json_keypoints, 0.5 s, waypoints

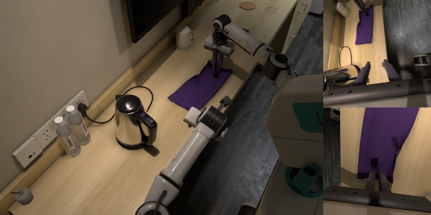R 560 -554 767, 1 0 -100, 100 -2 1, 11. L 426 -105 890, 34 -41 -85, -94 -8 -34, 51. Camera 151 481 1739, 39 -53 -75, -84 -54 -5
{"right": {"points": [559.5, -553.5, 886.6, 544.6, -553.4, 766.5, 576.1, -554.0, 766.7]}, "left": {"points": [384.4, -55.9, 991.9, 392.6, -107.4, 878.2, 458.8, -102.1, 902.6]}}

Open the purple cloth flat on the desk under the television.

{"right": {"points": [552.7, -554.3, 883.9, 539.1, -554.0, 763.9, 566.4, -553.7, 763.9]}, "left": {"points": [384.8, -56.2, 991.7, 392.9, -107.6, 878.0, 459.1, -102.3, 902.3]}}
